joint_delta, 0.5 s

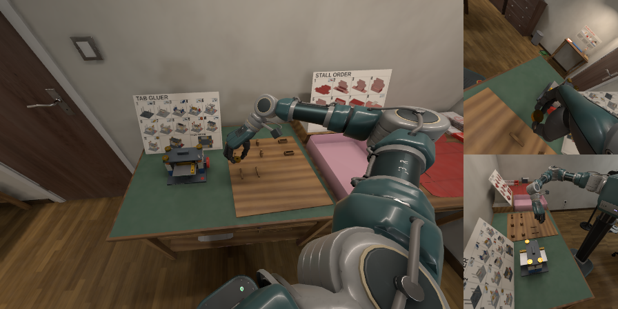R joints 96 76 -104 103 122 -62 -62, 459 -268 165, 0 0 -100, 21 98 0, 21, tips 15 28 124, 24 65 126, 6 65 124, -10 41 59, -22 41 54. Torso joints 700. Base. Head -30 47. Camera 121 -46 621, 59 -34 -73, -50 -86 0

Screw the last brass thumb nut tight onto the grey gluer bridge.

R486294523350531503506483t502515496i499490496m500493498r499501497l500501498 B500500500
